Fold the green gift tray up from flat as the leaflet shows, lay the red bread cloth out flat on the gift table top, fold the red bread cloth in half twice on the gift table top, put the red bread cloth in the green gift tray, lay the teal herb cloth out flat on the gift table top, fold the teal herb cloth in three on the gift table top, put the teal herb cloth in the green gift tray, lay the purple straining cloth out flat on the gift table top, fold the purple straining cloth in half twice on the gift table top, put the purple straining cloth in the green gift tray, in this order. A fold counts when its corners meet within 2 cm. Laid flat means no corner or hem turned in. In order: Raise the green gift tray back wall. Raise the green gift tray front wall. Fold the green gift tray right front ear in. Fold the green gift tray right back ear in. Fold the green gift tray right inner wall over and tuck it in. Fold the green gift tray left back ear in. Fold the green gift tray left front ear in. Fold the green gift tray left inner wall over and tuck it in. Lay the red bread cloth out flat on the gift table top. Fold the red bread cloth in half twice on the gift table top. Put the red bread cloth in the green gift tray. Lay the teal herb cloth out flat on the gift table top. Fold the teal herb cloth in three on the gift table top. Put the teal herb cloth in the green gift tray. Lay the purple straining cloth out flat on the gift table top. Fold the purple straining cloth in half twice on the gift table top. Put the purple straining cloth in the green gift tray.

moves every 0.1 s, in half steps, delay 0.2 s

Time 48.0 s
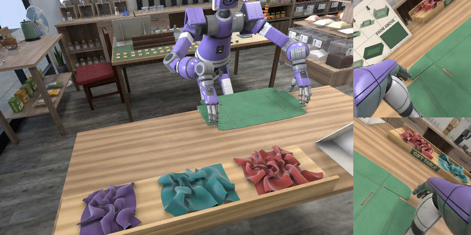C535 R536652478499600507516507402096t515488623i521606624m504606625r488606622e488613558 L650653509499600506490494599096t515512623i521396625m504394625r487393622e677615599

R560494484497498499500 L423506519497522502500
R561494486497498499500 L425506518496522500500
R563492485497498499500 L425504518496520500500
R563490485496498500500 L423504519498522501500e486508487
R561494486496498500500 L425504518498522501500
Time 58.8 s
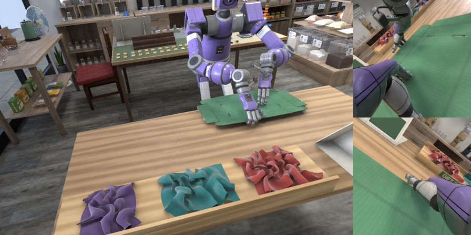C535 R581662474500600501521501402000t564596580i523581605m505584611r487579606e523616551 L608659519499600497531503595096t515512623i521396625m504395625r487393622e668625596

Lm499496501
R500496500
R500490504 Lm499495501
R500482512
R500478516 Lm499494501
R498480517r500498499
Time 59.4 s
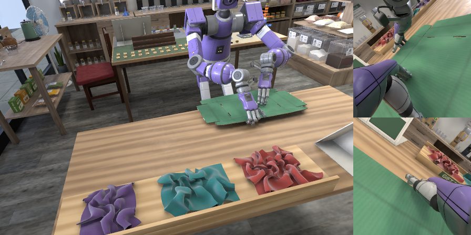C535 R580662474500600501521501402000t564596580i523580605m505584611r487579606e522616551 L608659518498600497531503595096t515513623i521396625m504396625r487393622e668625596

R499480519i501498499e479496500 Lm499493500
R500482521 Lm498492500
R501482522i501497499r500496498 Lm498491499
R500486525i500496499 Lm497490499
R500488525r501495498
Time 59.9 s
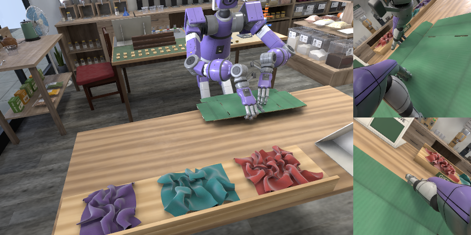C535 R579657478500600500520500402000t564596580i523582605m505584611r486580606e518616551 L608659519498600497531504595096t515513623i521396625m505397626r487393622e668625597

R500492525i500496498 L503516501508500498500
R499494523i501496498 Lm498494500
R499496522
R499496522i500496498 Lm498497500
R499498519
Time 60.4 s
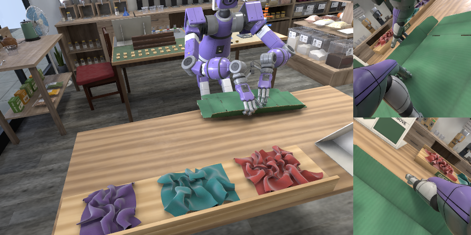C535 R578655484500600501520500402000t564596580i523581605m505584611r487577605e514618553 L608659519499600497531503595096t515513623i521396625m504390625r487393622e668625596

R498500517i500496498r500499500 L503512501m499499500
R499502514i500496499r500502501 Lm500501501
R499500510 Lm500502501
Rr500502501 Lm500503501
Lm500504501
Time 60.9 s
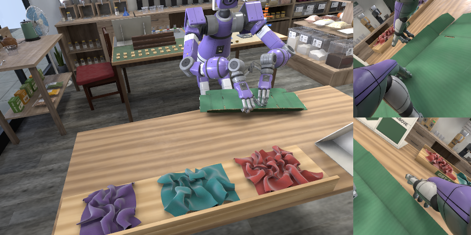C535 R578655488500600500521500402000t564596580i523579604m505584611r487576605e511619554 L608660519499600499531502595096t515513623i521396625m503388625r487393622e668625596

Ri500498499 Lm500504501
Ri500499500r500501500 Lm501505501
hold
R501494497 Lm501505501
R499478489i500500499 Lm500505501
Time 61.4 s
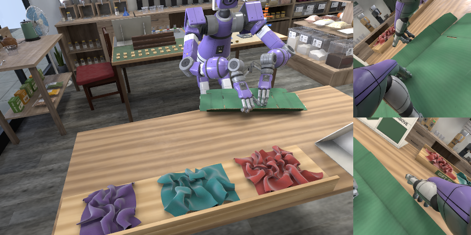C535 R578655489500600500521500402000t564596580i523579604m505584611r487578606e510620554 L608660518499600499531501595096t515513623i521396625m503391625r487393622e667625596

R494468494500504500500
R484476521500516500500i500502500 Lm500506501
R477490548500524500500
R474496559500528500500i500501501
R473496557501528502500e479514512 Lm500506501
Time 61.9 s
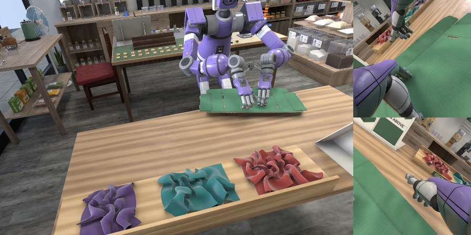C535 R576650489500600500516500401000t564596580i523579604m505584611r487579606e510618554 L608660518499600499531501595096t515513623i521396625m504392625r487393622e667625596

R474496559501528502500e482512513 Lm500507502e502494496
R479506556501524502500e486516515
R490528552503514501500 Lm501508502
R499544539
R499546519
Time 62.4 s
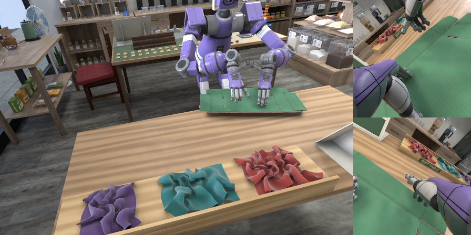C535 R570649505500600499491499400000t564596580i523580605m505584611r487579606e504623558 L608660518499600499531502595096t515513623i521396625m504392625r487393622e668624596

R499540503500500500500
R500540496 Lm500509501
R500532496
R499518498
Lm500508502
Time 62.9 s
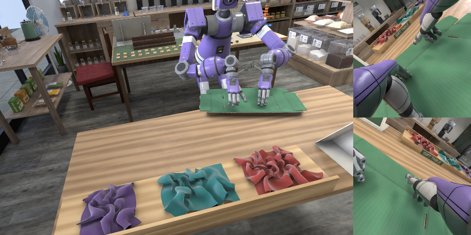C535 R569659510500600500490500401000t564596580i523580605m505584611r487579606e503628562 L608660518499600499531502595096t515513623i521396625m504392625r487393622e668625596

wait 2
R502500499
hold
L502504503
L502498503
hold
L501500502m500504500
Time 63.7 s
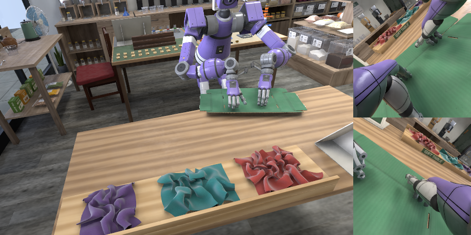C535 R569662509500600500490500401000t564596580i523580605m505584611r487579606e503629563 L608660518499600499531502595096t515513623i521396625m504394625r487393622e668624596

Lm500501500
Lm500499500
Lm500498500
R500500491500498500500 Lm500497500
R498500480500494500500 Lm500496499
R498500476500490500500 Lm500496499
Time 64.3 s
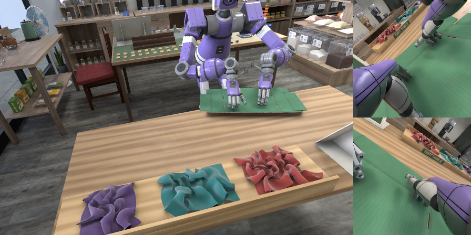C535 R569662509500600500490500401000t564596580i523580605m505584611r487579606e503629563 L609659519499600500531500595096t515513623i521396625m504399626r487393622e668624595

R497500474500490500500 Lm500496499
R497500474500490500500
R497500474500490500500
R498500476500492500500
R496502477500492500500
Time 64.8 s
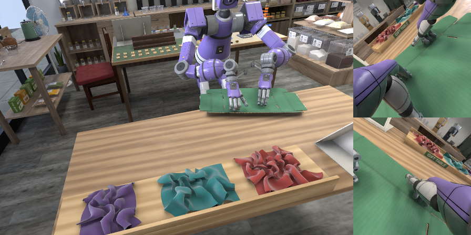C535 R569662503500600500498500400000t564596580i523580605m505584611r487579606e502627562 L609660519499600500531500595096t515513623i521396625m504394625r487393622e668624595

R498502476500490500500e493486492
R497500474499490498500
R497500483
R498500492500498500500
hold
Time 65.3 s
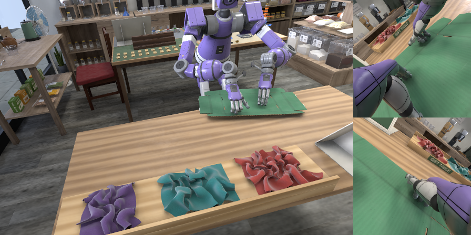C535 R568662497500600500506500400000t564596580i523580605m505584611r487579606e502624560 L609660519499600500531500595096t515513623i521396625m504393625r487393622e668624595

R500502500
hold
hold
R503502489500496500500
R503502477500494500500
R505500472502494499500
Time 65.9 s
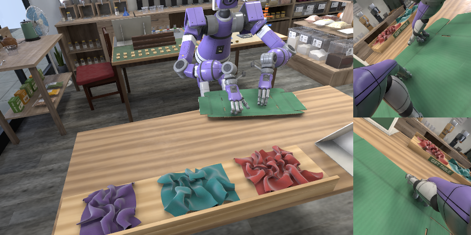C535 R568662496500600500507500400000t564596580i523580605m505584611r487579606e501624560 L609660519499600500531500595096t515513623i521396625m504393625r487393622e668624595

R505500472502492499500
R505500472500492500500
R505500472500492500500
R505500472500492500500
R505500472500494500500
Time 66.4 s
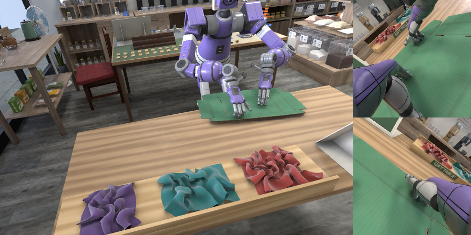C535 R569662489500600500514500401000t564596580i523580605m505584611r487579606e504622557 L609660519499600500531500595096t515513623i521396625m504393625r487393622e668624595

R505502472500494500500
R505502472500494500500
R503502482
R501500495499498498500
Rm500500501
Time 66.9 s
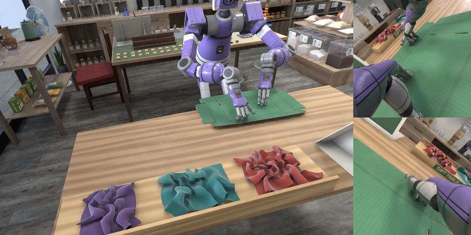C535 R570662482500600500520500402000t564596580i523580605m505584611r487579606e508619555 L609660519499600500531500595096t515513623i521396625m504393625r487393622e668624595

hold
R500496500
R499472503501500502500 L500504500497500499500
R502448499 L500506500
R517454474500502500500m500500499 L499504503
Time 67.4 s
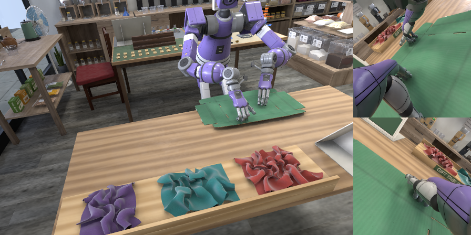C535 R570662481501600500521500402000t564596580i523580605m505584612r487579606e508619554 L609660519499600500531500595096t515513623i521396625m504393625r487393622e668624595

R537476444 L498504501500500500500
R547488429500504500500 L500502500497500499500m500501500
R545492430 L501500502492500498500m500501501
R528510456 L499498503489500497500m500501501
R513532483 L499498503487500498500
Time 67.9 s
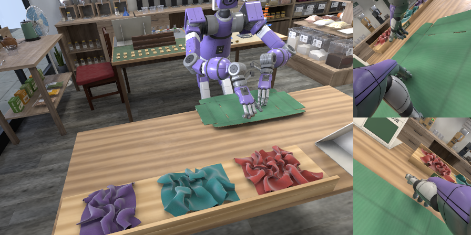C535 R577653471500600501519501402000t564596580i523580605m505584611r487579606e519612549 L608660519500600498531502595096t515513623i521396625m504393625r487393622e668625596

R504546495 L498500504486500496500t500499500
R503544498e509508504 L499500505486500496500
R502528499 L500500504490500499500
R500508500
hold
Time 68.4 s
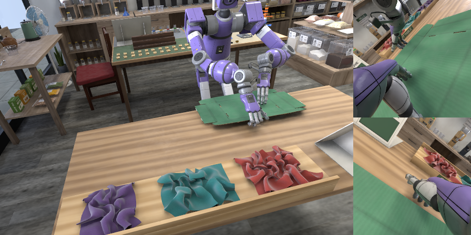C535 R581661466500600501519501402000t564596580i523580605m505584611r487579606e529610548 L608659519503599486531512594096t514513623i521396625m504394626r487393622e669626600

hold
hold
Lt501499500
hold
R500498500 Lt501498500
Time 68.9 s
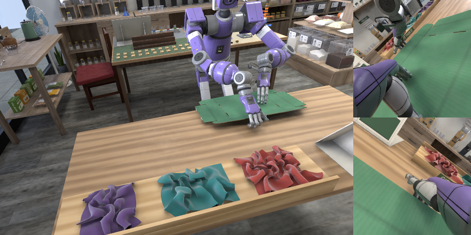C535 R581662466500600500519500402000t564596580i523580605m505584611r487579606e529610549 L608659520503599485531513594096t515513623i521396625m504394626r487393622e669626601

hold
Lt501497501
Lt501496501
Lt502495502
Lt502494501
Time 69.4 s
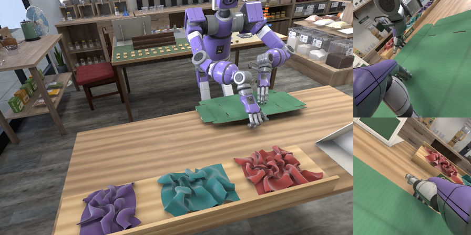C535 R581661466500600500519500402000t564596580i523580605m505584611r487579606e529610549 L608659520503599485531513594096t515512622i521396625m504394626r487393622e669626601

R499500510 Lt501496501
R495500524 Lt501498500
R494502533
R494502533
R496502525
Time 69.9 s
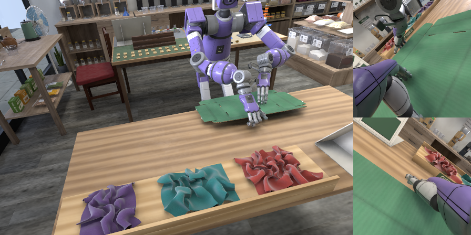C535 R580661469500600500519500402000t564596580i523580605m505584611r487579606e526612549 L608659520503599485531513594096t516510623i521396625m504394626r487393622e669626601

hold
Rt501499500 L499502498
hold
R500500500
Rt500500499 Lt500498500
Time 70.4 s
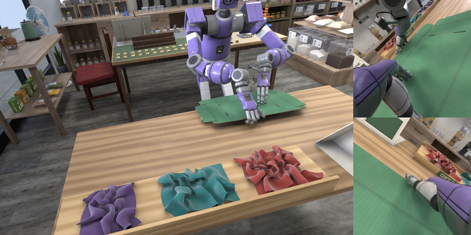C535 R580662473500600500519500402000t564596580i523580605m505584611r487579606e521615551 L608659520503599485531513594096t516510623i521396625m504394626r487393622e669626600

Rt500500499
L501502497505500501500
L500500496511500503500t500498501
L501490495514500504500
Rt500500501 L501482495513502502500t500501501
L500484491507514500500t499503500
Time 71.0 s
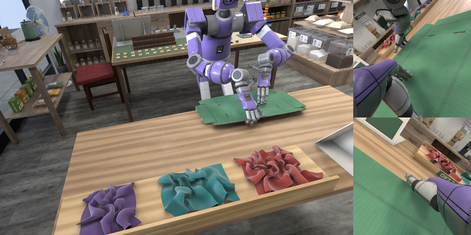C535 R580662473500600500519500402000t564595579i523580605m505584611r487579606e521615551 L608659519502599489531510595096t516509623i521396625m504394626r487393622e669626599

L496492484504528500500
L496496481503536501500
L496496481502536499500t500501500
L496498481502536499500
L495498482502536499500
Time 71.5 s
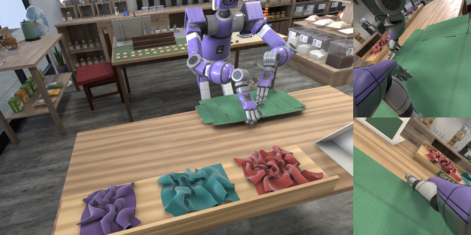C535 R580662473500600500519500402000t565595580i523580605m505584611r487579606e521615551 L608656516500600497547503588096t515511623i521396625m504394626r487393622e669621594

L494498481502536499500
L496500481502534499500
L496498481502534499500
L496498481502536499500
L496500481502536499500
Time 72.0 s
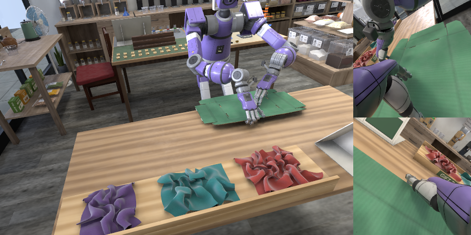C535 R580662473500600500519500402000t564596580i523580605m505584611r487579606e521615551 L606656511501600498575501566096t515512623i521396625m504394626r487393622e667617588

L495500480502536499500
L494498481502536499500
L495498482502536499500
L496498481502536499500
L496500481502534499500
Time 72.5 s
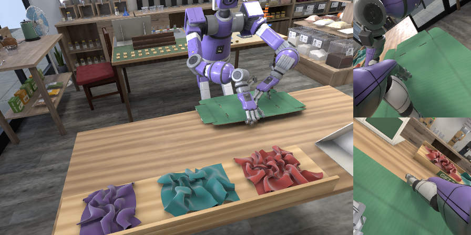C535 R580662473500600500519500402000t564596580i523580605m505584611r487579606e521615551 L605656506501600500593499537096t515512623i521396625m504394626r487393622e660614579

L497508490499520498500
L498518497
L500524500500500500500
L500522500
L500516500m500500499
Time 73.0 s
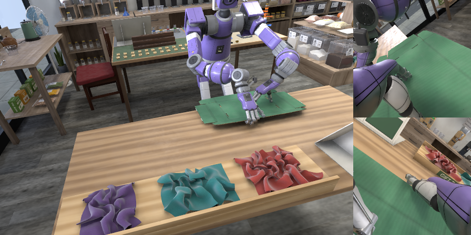C535 R580662473500600500519500402000t564596580i523580605m505584611r487579606e521615551 L604657503502600500598498519096t515512623i521396625m504394626r487393622e652612573

L500514500
L501514502m500499500
L501516502
Ri500500499r499499500 L501518502
L501520502
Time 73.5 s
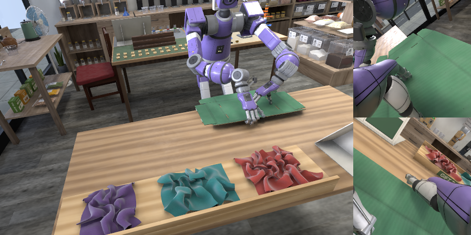C535 R580662473500600500519500402000t564596580i523580605m505584611r487579606e521615551 L604660503500600499598500519096t515512623i521396625m504394624r487393622e652613574

L501520502
Lm499499502
hold
hold
R498492504r501499500 L501522502
R496486509 Lm498498502
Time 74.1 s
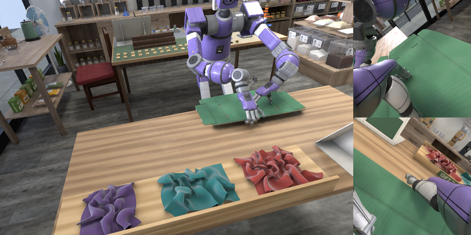C535 R580662473500600500519500402000t564596580i523581605m505584611r486579606e521615551 L604660503498600499598502519096t515512623i521396625m505394625r487393622e652614574

R495484512 L499524503
R498486513r500499499
R497486511r500498499
R495486512i500498500 L501524502
R496486514
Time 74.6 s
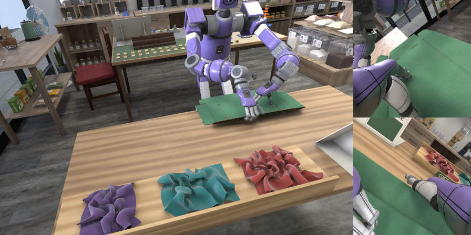C535 R579659476500600500519500402000t564596580i523582605m505584611r487579606e519616551 L604660503498600498598503519096t515512623i521396625m505395625r487393622e652614574

R497486515r500497498 Lm497497501
R496486516i500497499r500496498
R497486518
R498488517
R498492517i500497499r500495498 Lm496497501
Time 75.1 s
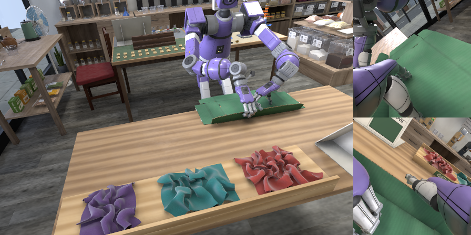C535 R578655480500600501519501402000t564596580i523581605m505584611r487580606e515616552 L604660503497600498598503518096t515512623i521396625m505394625r487393622e652614574

R500496512i500497499
hold
Ri500497499r501495498
hold
R499500503 Lt500501500m496497501
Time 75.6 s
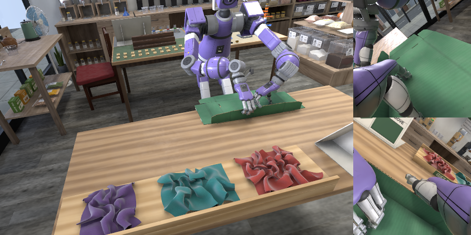C535 R577654483500600500519500402000t564596580i523580605m505584611r486579606e513617552 L604660503498600498598503518096t515512623i521396625m505394625r487393622e652614574

R497500511500502500500r500495498 Lm495497501
R492502518e481502504
R491502521 Lm495498500
R493502520
R498504520i500499499
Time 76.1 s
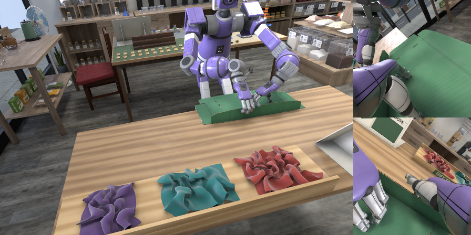C535 R576654486500600500518500402000t564596580i523579605m505584611r487579605e511617553 L604660503497600499598503518096t515512623i521396625m504392625r487393622e652614574

R498506520 Lt501501500
R498508520i500499500r500495499
R497510518 Lm496501502
Ri499500500
hold
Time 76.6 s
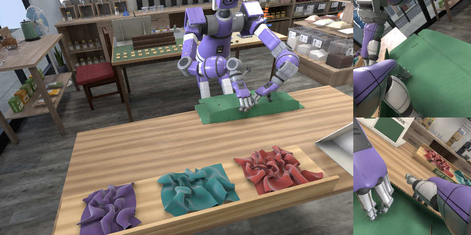C535 R575654491500600500518500402000t564596580i523579604m505584611r487579605e508619554 L604660503498600499598502518096t515512623i521396625m504392624r487393622e652614574

Lm497502502
Ri500501501r500494499
R499504498i501501501
R503500485 Lt501500500m497502502
R505494469 Lt502500500m497503502
R508494461r500496500
R507500459r501498500
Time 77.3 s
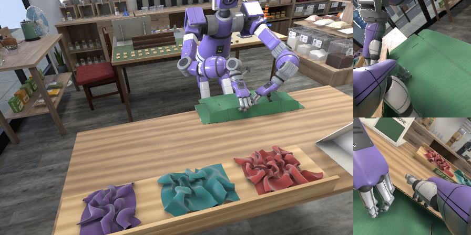C535 R575654490500600500518500402000t564596580i523580605m505584611r487577605e508619554 L604660503498600498598502518096t515513623i521396625m503392625r487393622e652614574

R506500462 Lt501499500
R506498467r500500501 Lm497504502
R504500479r500501501
Rr500501500 Lm498504502
R500502496r500501500 Lt501498501m498505502
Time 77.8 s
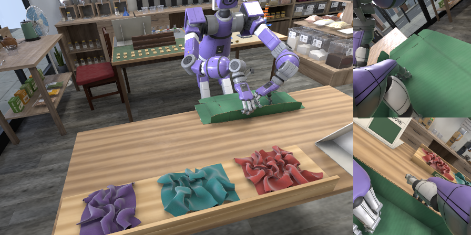C535 R577653481500600501518501402000t564596580i523580605m505584611r487575605e514615551 L604660503498600498598503518096t515513622i521396625m504392625r487393622e652614574

Rr500501500 Lt502497501
Rr500501500
Lt502496501m498506502
Rr500501499
Lt501496501
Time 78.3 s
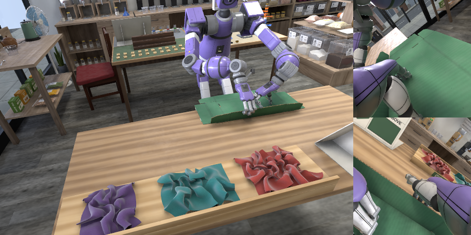C535 R577653480500600500518500402000t564596580i523580605m505584611r487578606e515615551 L604660503498600498598503518096t515512623i521396625m504392625r487393622e652614574

Lt501496501
Lt501495501m498507502
hold
Lt500497500
Rr499499500
Lm498508502
Lt500497501
Rr500499500
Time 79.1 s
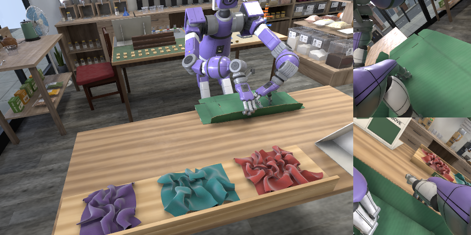C535 R577653480500600500518500402000t564596580i523580605m505584611r487579606e515615551 L604660503498600499598502518096t516510623i521396625m504392625r487393622e652614574

Lm498508503
Lm498508503
Rr501498500
Lm498509502
hold
Lt499497500
Lt499497500
Lt499498500
hold
Lm499510503
Rr500499499
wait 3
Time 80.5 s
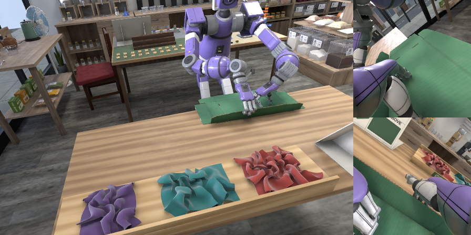C535 R577653480500600500518500402000t564596580i523580605m505584611r487578605e515615551 L603660503498600498598503518096t516510623i521396625m504393625r487393622e652614574

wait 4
L504516502504500491500
Rr499499500 L504508502e501490495
L501502502t499500500m499510502
L502496503503500494500t500503500
L499496514m500509501
L497500527m501504500
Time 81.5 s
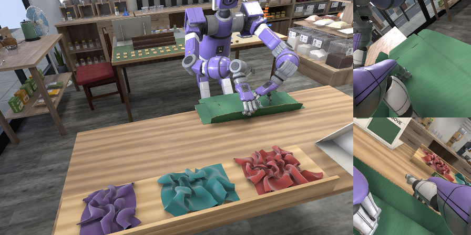C535 R577653479500600500518500402000t564596580i523580605m505584611r486578605e515615551 L603660503500600499598501518096t515509623i521396625m503396626r487393622e652613573

Rr501500500 L494500533t500501500m501496499
L493502532m501494499
L493506520m501493499
L498510508m501495499
L499514503m501495499
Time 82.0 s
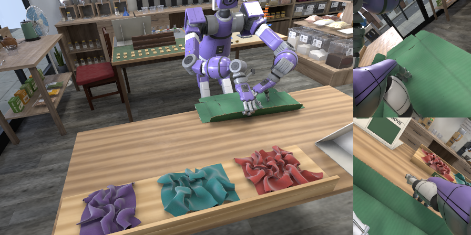C535 R577653479500600500518500402000t564596580i523580605m505584611r487578606e515615551 L602659510501600500598499518096t515512623i521396625m503398626r487393622e657614577

L499518503m501495499
L499522503
L499524503502502496500m501494500
hold
Lm500493501
